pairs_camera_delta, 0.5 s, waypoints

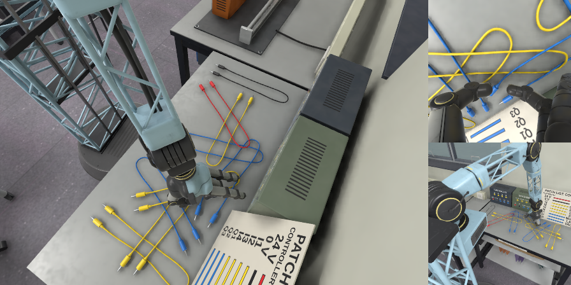R -44 173 684, 16 59 79, 96 -27 1, 26, tips 0 -26 158, 30 123 159, 0 24 160, -30 124 157. Camera 712, 3 -46 -89

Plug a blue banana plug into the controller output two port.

position x=+5 y=+8 z=+7 rotation rx=+1.0 ry=-0.6 rz=-0.2 grip=+1 thumb thumb_x=+0 thumb_y=+0 thumb_z=+0 index index_x=+0 index_y=+2 index_z=-2 middle middle_x=+0 middle_y=-1 middle_z=+1 ring ring_x=+0 ring_y=+0 ring_z=+0
